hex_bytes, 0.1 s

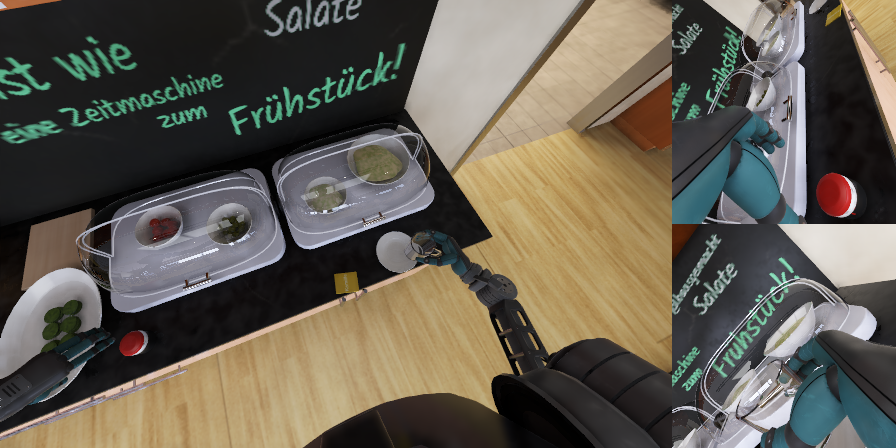R 249 647 200, -98 13 12, 12 0 99, 56, tips 15 11 124, 21 83 125, 4 82 125, -13 82 122. L -564 590 -82, -19 95 23, -67 5 -74, 96, tips 15 9 124, 21 -101 125, 4 -103 125, -12 -103 122. Base. Head -21 67. Camera 765, 0 92 39, 100 0 0

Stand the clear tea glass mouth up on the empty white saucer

7A38308AF80080080091C80080080080080080080080080080080080082280A86C8008008000A18027E780A7FF7E97FC80080080080181A800800800800800800
